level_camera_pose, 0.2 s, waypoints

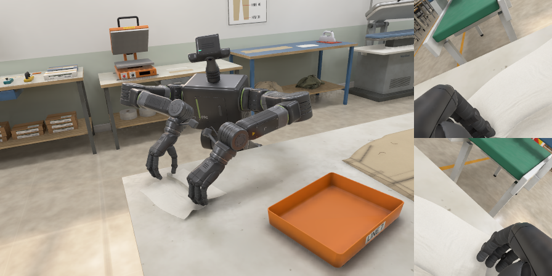R -174 520 929, 6 99 -11, -80 -2 -59, 40, tips 15 19 124, 21 74 125, 4 74 125, -13 75 121, -28 76 109. L -60 540 798, -12 99 7, 80 6 60, 0, tips 15 -37 125, 22 -50 126, 4 -51 126, -13 -47 122, -27 -48 109. Camera 1407, -2 39 92, 100 6 0
R456630482506599489420498441040t500500500i500500500m500500500r500500500l500500500 L485635450488599507580506560000t500500500i500500500m500500500r500500500l500500500

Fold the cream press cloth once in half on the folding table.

R457630482506599489423498436040i500500499l501500500 L485637450489599507580505560000t504468485i497518492m501510495r500499500
